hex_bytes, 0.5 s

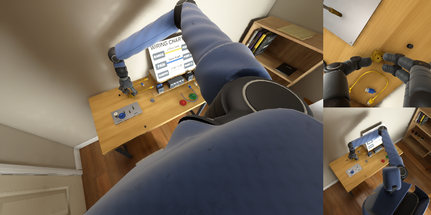R -275 749 612, -1 100 2, -90 -2 43, 26, tips 0 -25 158, 15 24 160, -15 24 160. Base. Camera 793, 0 85 53, 100 0 0

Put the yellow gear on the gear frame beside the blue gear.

7CE80585B7F88157DFD41800800800800800800800800800800800800
